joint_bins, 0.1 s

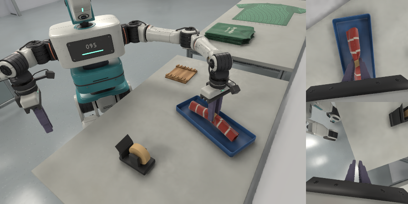R joints 92 54 -72 111 -86 105 141, 437 -244 128, 9 1 -100, 99 11 9, 12. L joints 91 43 -84 55 -93 96 24, 586 397 49, 0 0 -100, 20 -98 0, 18. Torso joints 301. Base. Camera 1096 -23 659, -74 23 -63, 36 93 -8

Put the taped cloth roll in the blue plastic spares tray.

128 128 128 128 128 128 128 25 127 128 128 128 128 127 128 19 128 128 128 128
